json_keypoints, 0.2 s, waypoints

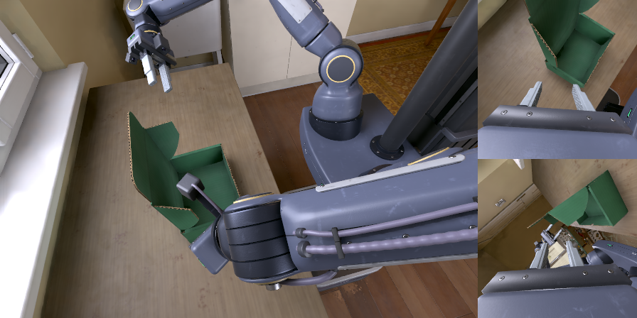R 546 -194 258, -5 95 -30, -56 -28 -78, 36. L 487 165 179, 25 -41 -87, -85 -53 1, 61. Base. Camera 460 332 612, -10 -58 -81, -97 24 -5
{"right": {"points": [552.9, -308.3, 294.8, 562.0, -186.3, 280.0, 530.7, -202.1, 236.4]}, "left": {"points": [456.7, 214.3, 283.6, 452.4, 143.0, 179.1, 521.0, 186.0, 178.2]}, "base": [0.0, 0.0, 0.000]}

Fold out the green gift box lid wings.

{"right": {"points": [547.4, -306.1, 301.9, 556.1, -185.2, 280.4, 531.7, -204.1, 234.9]}, "left": {"points": [453.6, 212.8, 290.1, 455.3, 141.3, 186.2, 518.3, 187.2, 184.9]}, "base": [0.3, 0.7, 0.000]}
